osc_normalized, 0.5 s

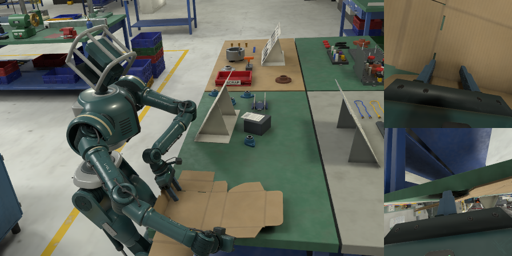R 591 -349 14, 28 76 -58, -95 28 -9, 0. L 337 -118 18, 41 4 -91, 5 -100 -2, 59. Base. Camera 748 -1329 986, -23 86 -46, 97 21 -8

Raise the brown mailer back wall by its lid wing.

[-0.170, 0.185, 0.205, 0.169, 0.077, 0.241, 0.99, 0.000, 0.000, 0.000, 0.000, 0.000, 0.000, -0.08, 0.000, 0.000, 0.000]
